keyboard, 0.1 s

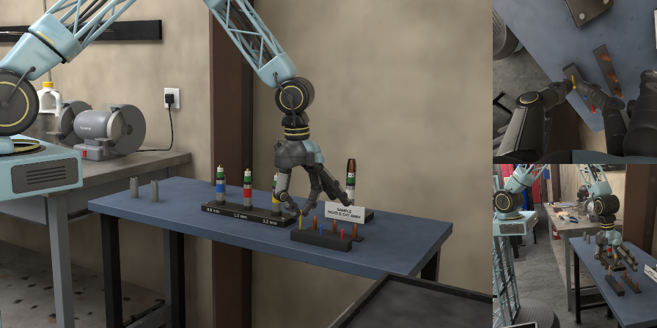R 135 367 1227, 8 100 3, 91 -8 41, 2, tips 0 -15 175, 30 113 166, 0 10 177, -30 113 167. Camera 449, 0 20 98, 100 0 0

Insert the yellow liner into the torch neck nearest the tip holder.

> a2 r10 w6 x2 index 0 -2 2 ring 0 -3 2
